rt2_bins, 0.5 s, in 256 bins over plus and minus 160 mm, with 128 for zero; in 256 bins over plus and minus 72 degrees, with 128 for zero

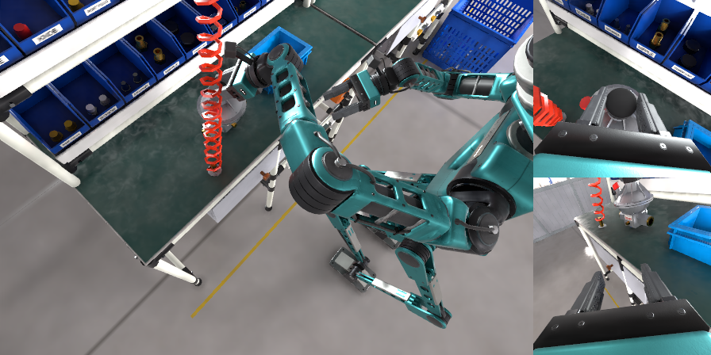R 442 47 257, 49 77 -40, 84 -54 0, 62. L 662 272 345, 70 35 -63, 45 -89 0, 49. Camera 244 586 944, 24 -32 -91, -74 -67 4

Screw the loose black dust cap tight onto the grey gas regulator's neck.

0 128 128 128 128 128 128 88 130 129 120 128 128 129 149
